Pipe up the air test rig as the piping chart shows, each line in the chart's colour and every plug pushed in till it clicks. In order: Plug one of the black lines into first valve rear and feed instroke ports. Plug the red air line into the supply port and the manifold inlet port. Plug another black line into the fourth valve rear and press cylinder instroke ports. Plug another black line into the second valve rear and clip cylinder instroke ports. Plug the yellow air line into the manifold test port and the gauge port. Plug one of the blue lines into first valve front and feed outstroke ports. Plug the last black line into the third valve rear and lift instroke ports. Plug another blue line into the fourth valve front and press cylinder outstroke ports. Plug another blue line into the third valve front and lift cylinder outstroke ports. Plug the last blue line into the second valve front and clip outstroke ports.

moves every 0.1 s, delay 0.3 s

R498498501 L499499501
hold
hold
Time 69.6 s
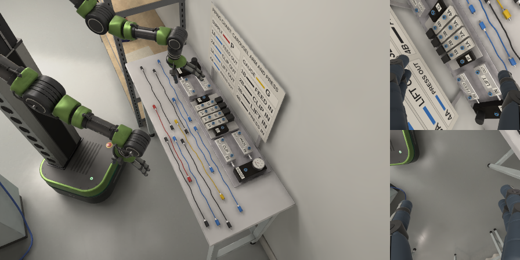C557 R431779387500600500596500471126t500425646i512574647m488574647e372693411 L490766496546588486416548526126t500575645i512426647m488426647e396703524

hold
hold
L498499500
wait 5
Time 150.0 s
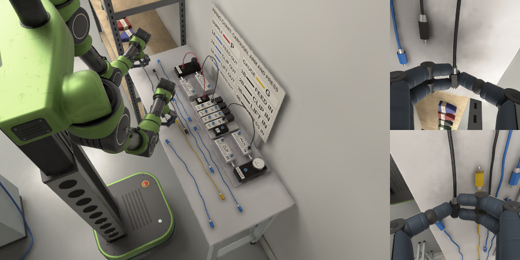C557 R464817465527596492589478539006t500488629i512511631m488511631e447742394 L420817568511596525413521456006t500511629i512488631m488489631e401747481

L500499499t500492495i500507496m500508496
Rt500509495i500492495m500491495
R499500499 Lt500491495i500508495m500508495
Rt500509495i500491495
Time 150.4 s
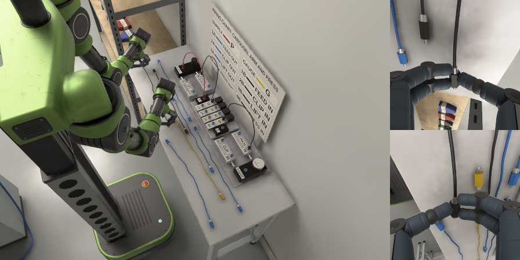C557 R464816465527596492589478539005t500489629i512511631m488511631e447742394 L420817568511596525413521456005t500511629i512488631m488489631e401747480

R499499498i500490494m500490494 Lt500491495i500509495m500509495
Rt500510494
Rt500511493 Lt500489493m500510494
hold
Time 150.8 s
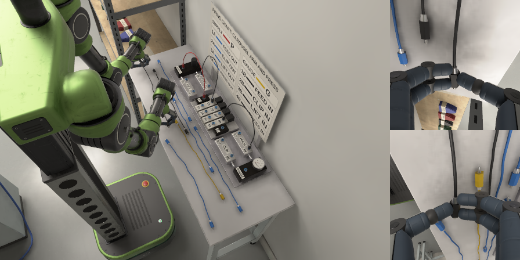C557 R463817465527596492589478539005t500489628i512511631m488511631e447742394 L420817568511596525413521456005t500511628i512488631m488489631e401747481

Li500510494m500511494
R501496498501500500500 L501496497501499498500t500489493i500511494m500511493
R503491496503501500500 L504490495500497494500
R508482491507502500500 L510481488500495488500t500488492i500512493m500512492
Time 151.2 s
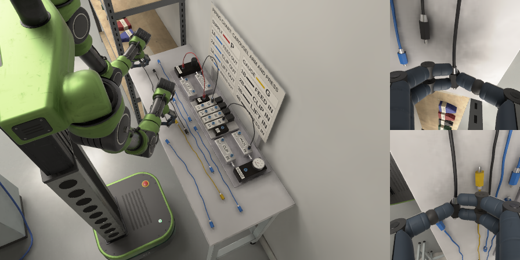C557 R463816465527596492589478539004t500490627i512511631m488511631e447742393 L420817568511596525413521456004t500510627i512488631m488489631e401747481

R515474484512504500500 L519472479499492481500
R524468478516505499500 L530468468498490476500
R531467472519506499500t500512492i500488493m500488493 L540467460497488473500
R536469468520506499500t500514491i500487492m500487492 L547469454496488472500t500487492i500513492m500514492
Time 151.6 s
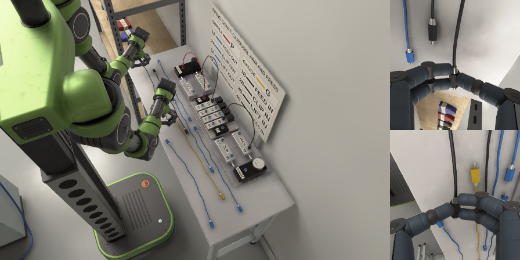C557 R466812464527596497590476536004t500490627i512511631m488511631e446745387 L423812565520595526418530452003t500509627i512488631m488489631e399748477

R539473466521506499500t500514490i500486491m500486491 L552473451495488473500
R541476465520506499500t500514491 L555477449494489474500t500486491i500514491m500514491
R542479465520506499500t500514490i500485491m500485491 L557480448493489475500
R542481465520506499500t500515490 L558482448493489475500
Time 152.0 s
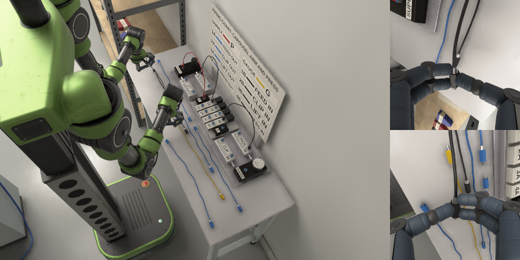C557 R476802455527595516592469524003t500491627i512511631m488511631e445749370 L437802552542586528437550441003t500509627i512488631m488489631e396750466

R542484465520506499500 L558484447493489476500t500485490i500515491m500516490
R543485465520507498500 L559485447492489477500
R544487466520507498500 L559487447492490477500
R544488467520507498500 L560488448491489477500
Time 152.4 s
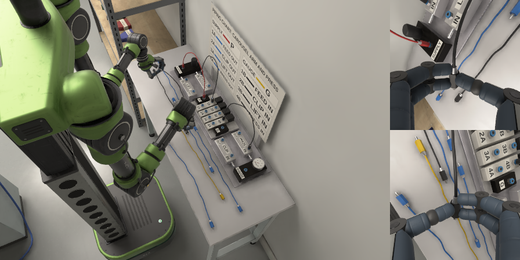C557 R490796445529589535593465511003t500491626i512511631m488511631e440750357 L456796536560575529460559430003t500509627i512488631m488489631e392750455

R545490468521507499500 L561490449491489477500
R545491468522507499500 L562491449490488477500
R546492469523507499500 L562492450490488477500
R546494470524507499500 L562494450489487476500
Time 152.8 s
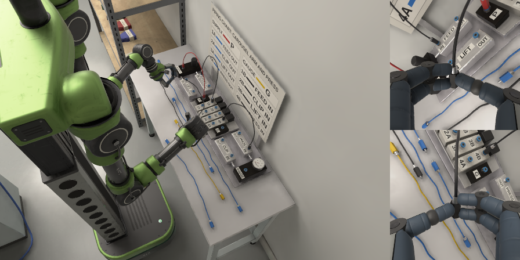C557 R504792434533579552593464496003t500491626i512511631m488511631e435750352 L476792520573561531483560422003t500509626i512488631m488489631e386750448

R547495472525508499500 L563495452488486475500
R547497474527509499500 L563497455487484475500
R546499477529510498500 L562499458486483474500
R543501482530510498500 L558501464486482474500
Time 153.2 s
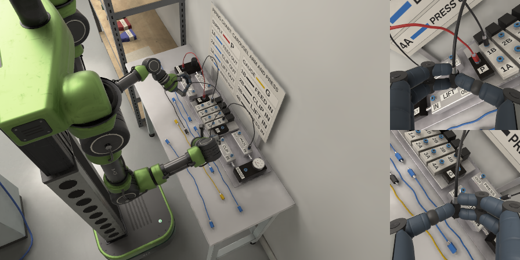C557 R520789425537563568592467480003t500491626i512512631m488511631e434750354 L497789505582545536509552415003t500509626i512488631m488488632e381749447

R538503487530510499500 L551503471486482474500
R532504492528509499500 L542505480488483476500
R525505497525508499500 L533506488489484479500
R519505500520507499500 L523506494491486484500
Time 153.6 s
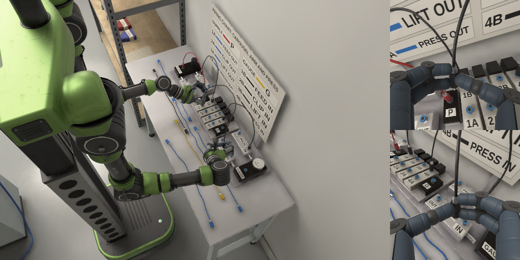C557 R534789420545538581589476461003t500491626i512512631m488511631e440750356 L516789493584528547538532413003t500508626i512488631m488488632e383750453

R513504501515506499500t500512493i500487492m500487492 L515506498493489489500
R507503501510504500500t500510494i500489493m500488493 L508505500496493493500
L503503501
hold
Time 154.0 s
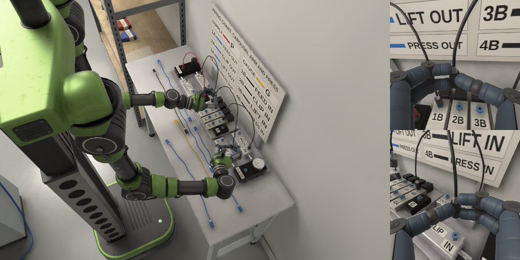C557 R542790419552517584585487450003t500491626i512512631m488511631e446750356 L526790490580517558556513418003t500508626i512488631m488488632e391750455

hold
hold
hold
hold
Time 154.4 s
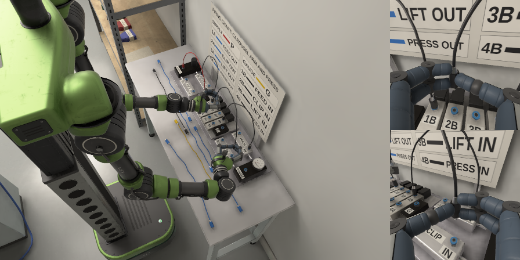C557 R543791419554514583584489447003t500491626i512512631m488511631e447750356 L527791490579515560559510420003t500509626i512488631m488488632e393750456

hold
R499499501
R499499502
hold
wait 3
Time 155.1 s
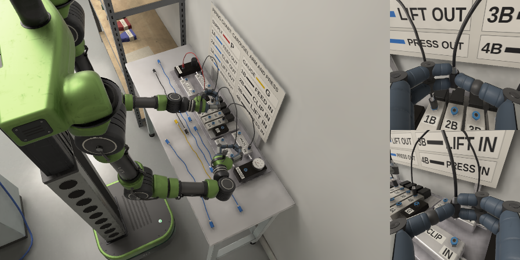C557 R543791420554514583584489447003t500491626i512512631m488511631e447750356 L527791490579515560559510420003t500509626i512488631m488488632e393750456

R498506499501500499500 L498507500501500499500
R498514499502500498500 L498515500502500498500
R498525499504500498500 L498526500502500497500
R498531500504500498500 L498531500503500497500
R499531500 L499531501
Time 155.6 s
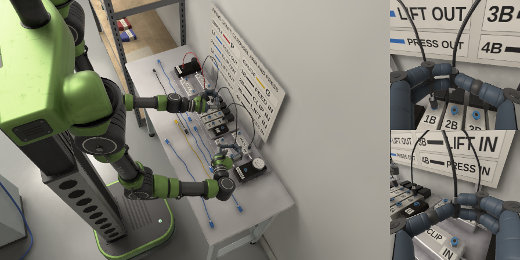C557 R543792420554513583584489447003t500491626i512512631m488511631e448750357 L527793490579514560559510420003t500509626i512488631m488488632e393750456

R499528500 L498528501502500498500
R499523499 L499522500
R498519499 L498519500
R498515499500500500500 L499515500500500500500
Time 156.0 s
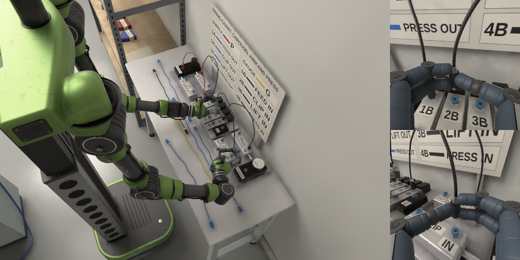C557 R543802420554508584584490447003t500491626i512512631m488511631e455749357 L527802490579511560559510420003t500509626i512488631m488488632e399750457

R498513500 L498514500
R499511500 L497512500
R499511500t500512493i500487492m500487492 L497512500
Rt500513491i500486491m500486491
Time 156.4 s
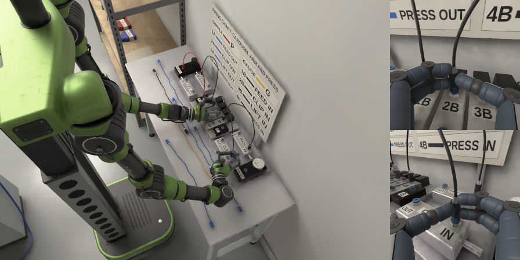C557 R542807420554508584584489447004t500491627i512512631m488511632e459748357 L527807490579509560559510420003t500509627i512488631m488489632e403750458

R499508500t500515490i500484490m500484490
hold
hold
hold
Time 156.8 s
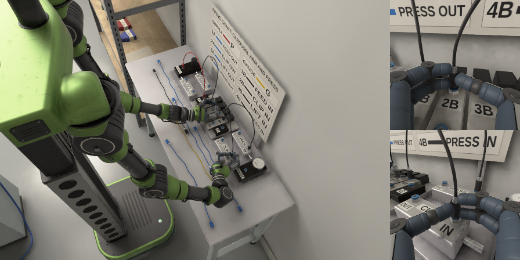C557 R542809420554508584584489447003t500491627i512512631m488511632e462747358 L527809490579509560559510420003t500509627i512488631m488489632e405749458

hold
hold
hold
R498501499 L498502500
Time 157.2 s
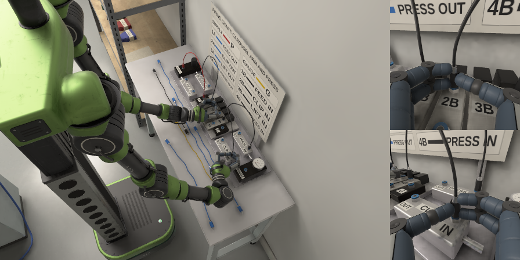C557 R542809420554508584584489447003t500491627i512512631m488511632e462748358 L527809490579509560559510420003t500509627i512488631m488489632e405749458

R498498499 L498499500
L498498500
hold
R498498499
hold
